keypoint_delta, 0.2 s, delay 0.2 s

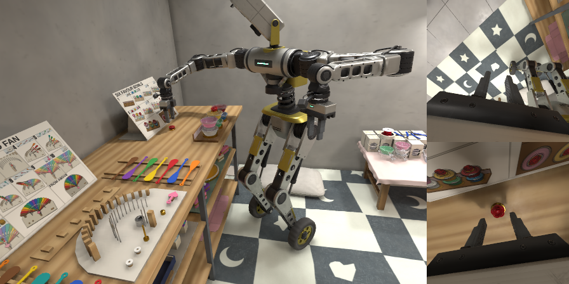R -296 486 1395, 0 100 0, 31 0 95, 52. L 320 386 813, 0 100 0, -42 0 91, 32. Base. Camera 552, -4 43 90, 100 9 0

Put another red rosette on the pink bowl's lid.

R499538501 B500500500
